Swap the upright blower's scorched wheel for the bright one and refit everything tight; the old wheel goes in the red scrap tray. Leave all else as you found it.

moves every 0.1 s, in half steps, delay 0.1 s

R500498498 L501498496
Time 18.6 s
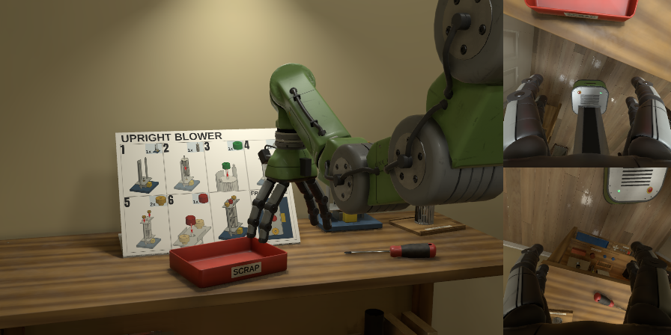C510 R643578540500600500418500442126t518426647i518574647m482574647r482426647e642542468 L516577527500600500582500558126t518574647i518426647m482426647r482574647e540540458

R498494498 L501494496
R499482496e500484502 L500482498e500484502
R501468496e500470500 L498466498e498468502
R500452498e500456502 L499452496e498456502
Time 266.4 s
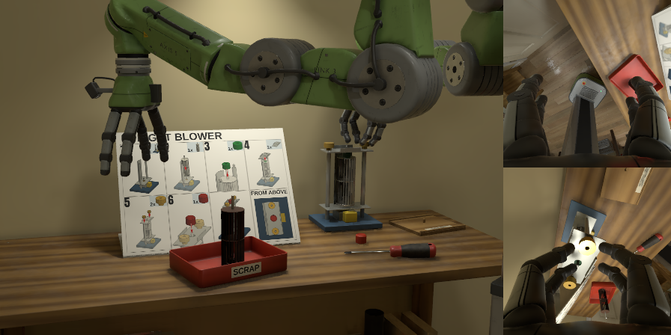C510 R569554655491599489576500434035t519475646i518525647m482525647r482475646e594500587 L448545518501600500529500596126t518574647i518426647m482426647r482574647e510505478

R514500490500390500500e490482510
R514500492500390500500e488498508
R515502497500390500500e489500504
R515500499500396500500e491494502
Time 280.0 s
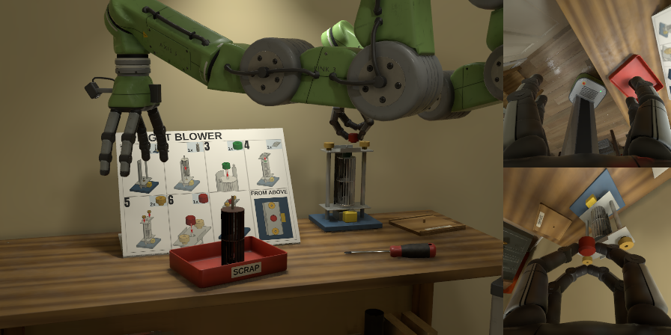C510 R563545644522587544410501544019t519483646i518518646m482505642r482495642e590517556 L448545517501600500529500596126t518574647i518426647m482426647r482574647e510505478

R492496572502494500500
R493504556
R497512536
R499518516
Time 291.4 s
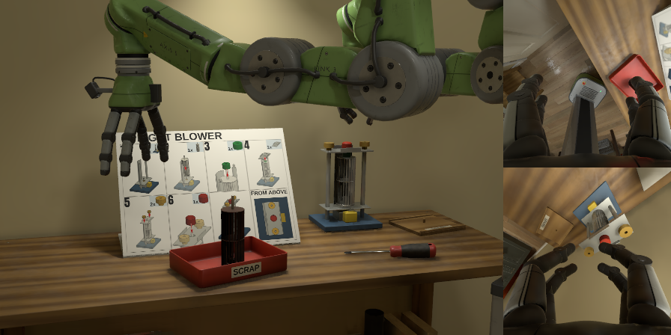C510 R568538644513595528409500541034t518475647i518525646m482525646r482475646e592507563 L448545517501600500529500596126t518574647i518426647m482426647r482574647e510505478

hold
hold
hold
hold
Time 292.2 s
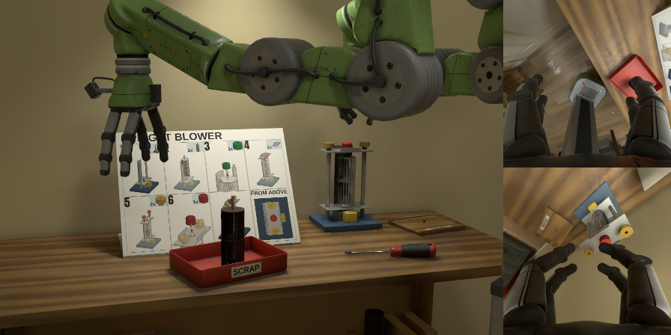C510 R568538644513595528409501541034t518475647i518525646m482525646r482475646e592507563 L448545518501600500529500596126t518574647i518426647m482426647r482574647e510505478

hold
hold
hold
hold
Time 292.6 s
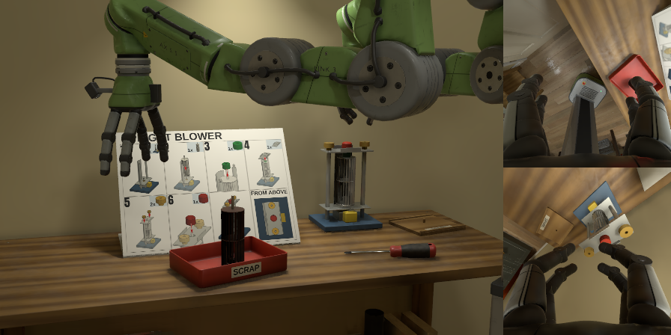C510 R568538644513595528409501541034t518475647i518525646m482525646r482475646e592507563 L448545517501600500529500596126t518574647i518426647m482426647r482574647e510505478

done
